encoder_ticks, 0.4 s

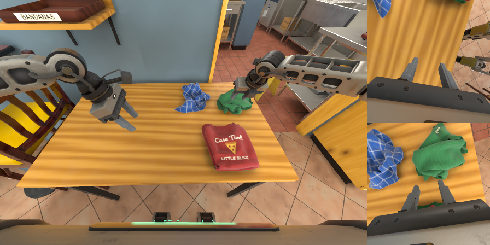R joints 86 49 -98 90 -109 61 -132, 565 -256 140, 39 2 -92, -1 -100 -3, 45. L joints 92 63 -96 121 -81 68 -31, 378 176 191, 2 -34 -94, -100 -7 0, 50. Torso joints 452. Base. Head 0 52. Camera 115 0 518, 62 0 -79, 0 -100 0
3029,2607,930,3076,813,2746,545,45,3093,2767,955,3421,1124,2825,1697,50,452,0,0,2048,2049,2639

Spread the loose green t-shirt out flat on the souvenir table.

3012,2466,905,2944,823,2717,559,42,3096,2767,957,3421,1127,2827,1698,50,450,0,0,2048,2050,2639
